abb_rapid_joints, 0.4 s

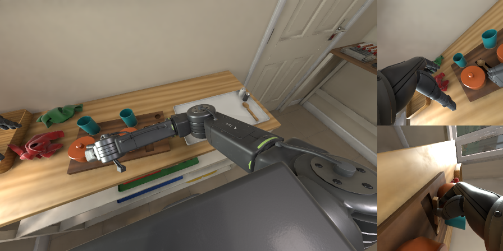R joints 63 -5 -91 89 27 -55 3, 437 238 904, 57 1 -82, -1 100 0, 1, tips 14 30 105, 13 50 106, 6 38 54, -8 36 48, -18 35 44. L joints 1 83 21 126 76 -81 34, 432 371 1110, 0 0 -100, -100 0 0, 81, tips 13 10 103, 18 -89 104, 3 -90 105, -11 -90 102, -24 -88 86. Torso joints 745. Base. Head -20 55. Camera 121 -22 1404, 54 -20 -82, -34 -94 0
T_ROB_R: MoveAbsJ [63.3,-5.0,-91.3,88.7,26.8,-55.2,2.7], vmax, fine, tool0;
T_ROB_R: g_MoveTo 1.5;
T_ROB_R: Set_thumb [13.8,29.6,104.6];
T_ROB_R: Set_index [13.0,49.7,106.5];
T_ROB_R: Set_middle [5.7,37.6,54.2];
T_ROB_R: Set_ring [-8.3,35.7,48.4];
T_ROB_R: Set_little [-17.9,34.7,43.7];
T_ROB_L: MoveAbsJ [1.0,82.7,20.7,125.9,76.0,-81.1,33.5], vmax, fine, tool0;
T_ROB_L: g_MoveTo 80.6;
T_ROB_L: Set_thumb [12.6,10.4,103.3];
T_ROB_L: Set_index [17.7,-89.1,104.2];
T_ROB_L: Set_middle [3.3,-89.5,105.2];
T_ROB_L: Set_ring [-10.6,-90.1,102.1];
T_ROB_L: Set_little [-23.6,-87.9,85.7];
Set_torso [745.0];
Set_base [0.0,0.0,0.0];
Set_head [-20.1,55.1];

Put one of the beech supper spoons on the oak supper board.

T_ROB_R: MoveAbsJ [62.2,-5.5,-91.8,87.2,25.6,-54.5,3.1], vmax, fine, tool0;
T_ROB_R: g_MoveTo 0.4;
T_ROB_R: Set_thumb [12.8,37.6,101.6];
T_ROB_R: Set_index [14.1,41.2,104.1];
T_ROB_R: Set_middle [5.7,37.7,53.7];
T_ROB_R: Set_ring [-8.4,35.5,47.7];
T_ROB_R: Set_little [-17.8,34.9,43.7];
Set_base [-0.1,0.2,0.0];
Set_head [-19.9,55.1];
